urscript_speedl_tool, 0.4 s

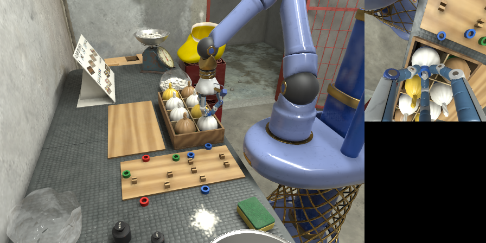R 94 512 883, 4 100 -1, -100 4 -6, 20, tips 0 -19 146, 16 9 146, -15 8 146. Base. Camera 632, -1 53 85, 100 1 0

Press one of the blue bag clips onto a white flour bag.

speedl(in_tool([0.000, 0.002, 0.017, 0.00, 0.00, 0.00]), a=5)
rq_move(245)
set_thumb([0.000, 0.000, 0.000])
set_index([0.002, 0.001, 0.002])
set_middle([0.000, 0.000, 0.000])
set_base([0.000, 0.000, 0.000])
